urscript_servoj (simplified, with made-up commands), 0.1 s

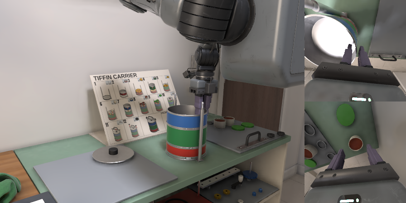R joints 96 34 -127 55 -63 23 -144, 610 -409 92, 0 0 -100, 98 -20 0, 68. L joints 106 -3 -109 116 -67 6 19, 296 -46 148, 1 3 -100, -14 -99 -3, 22. Torso joints 483. Base. Camera -370 693 414, 78 -59 -23, -60 -80 1
right: servoj([1.6729, 0.6014, -2.2225, 0.9642, -1.1075, 0.3988, -2.5057])
right: rq_move(72)
left: servoj([1.8459, -0.0544, -1.9004, 2.0178, -1.1757, 0.1123, 0.3320])
left: rq_move(194)
set_torso([0.483])
set_base([0.000, 0.000, 0.0000])

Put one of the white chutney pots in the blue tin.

right: servoj([1.6691, 0.5992, -2.2232, 0.9586, -1.1049, 0.4003, -2.5071])
left: servoj([1.8519, -0.0518, -1.8933, 2.0210, -1.1796, 0.1193, 0.3335])
